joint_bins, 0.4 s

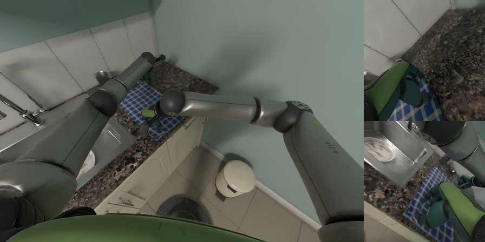R joints 76 8 -86 105 55 -64 38, 409 177 83, 1 1 -100, 46 89 2, 18, tips 15 24 124, 15 70 125, 7 44 74, -10 40 66, -22 39 60. L joints 70 18 -56 35 23 -72 67, 778 342 18, 0 1 -100, -64 -76 -1, 18, tips 15 -24 124, 15 -70 126, 6 -44 74, -10 -40 66, -21 -39 60. Camera 123 11 533, 59 9 -80, 15 -99 0

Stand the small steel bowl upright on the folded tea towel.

134 150 136 141 138 123 124 49 128 128 128 128 128 128 128 128 128 128 128 128 128 128 128 136 136 129 143 133 114 121 49 128 128 128 128 128 128 128 128 128 128 128 128 128 128 128
